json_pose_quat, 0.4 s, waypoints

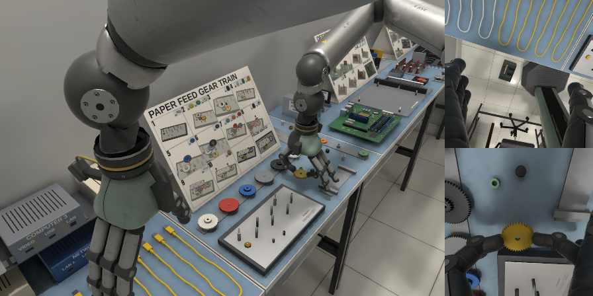R 425 -208 839, -1 1 -100, -100 8 1, 32, tips 0 -27 129, 23 92 138, 0 23 130, -23 83 142. L 474 340 1076, 0 0 -100, 0 -100 0, 126, tips 0 76 145, 23 -74 147, 0 -74 147, -23 -74 147. Base. Camera 233 533 1426, 44 -71 -55, -87 -49 -5
{"right": {"position": [0.425, -0.208, 0.839], "rotation": [0.001, 0.678, -0.735, -0.006], "gripper": 0.032, "thumb": [0.000, -0.027, 0.129], "index": [0.023, 0.092, 0.138], "middle": [0.000, 0.023, 0.130], "ring": [-0.023, 0.083, 0.142]}, "left": {"position": [0.474, 0.340, 1.076], "rotation": [0.001, 1.000, 0.000, -0.001], "gripper": 0.126, "thumb": [0.000, 0.076, 0.145], "index": [0.023, -0.074, 0.147], "middle": [0.000, -0.074, 0.147], "ring": [-0.023, -0.074, 0.147]}, "base": [0.000, 0.000, 0.000]}

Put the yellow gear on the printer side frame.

{"right": {"position": [0.422, -0.198, 0.874], "rotation": [0.001, 0.660, -0.751, -0.005], "gripper": 0.018, "thumb": [0.000, -0.023, 0.127], "middle": [0.000, 0.018, 0.129]}}
